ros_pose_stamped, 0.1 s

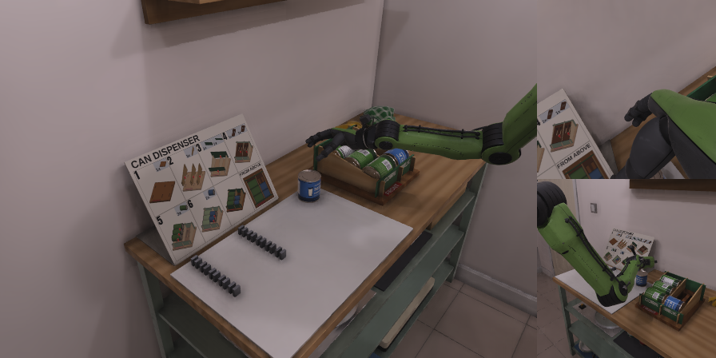R 625 -383 978, 81 36 -47, 40 -92 0, 92, tips 15 -7 124, 24 100 125, 6 100 125, -10 40 66. Base. Camera 496 718 1541, 21 -83 -52, -97 -23 -2
pose: {position: {x: 0.6253, y: -0.3831, z: 0.9784}, orientation: {x: -0.839, y: -0.174, z: -0.504, w: 0.107}}
gripper: {position: 0.0919}
thumb: {thumb_x: 0.0153, thumb_y: -0.0066, thumb_z: 0.1244}
index: {index_x: 0.0236, index_y: 0.1001, index_z: 0.1254}
middle: {middle_x: 0.0065, middle_y: 0.1005, middle_z: 0.1254}
ring: {ring_x: -0.0101, ring_y: 0.0401, ring_z: 0.0662}
base: {forward: 0.0000, left: 0.0000, turn_left: 0.000}

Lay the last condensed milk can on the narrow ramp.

pose: {position: {x: 0.6255, y: -0.3832, z: 0.9782}, orientation: {x: -0.839, y: -0.174, z: -0.504, w: 0.107}}
gripper: {position: 0.0917}
middle: {middle_x: 0.0068, middle_y: 0.1003, middle_z: 0.1253}
ring: {ring_x: -0.0100, ring_y: 0.0397, ring_z: 0.0661}
base: {forward: 0.0000, left: 0.0000, turn_left: 0.015}
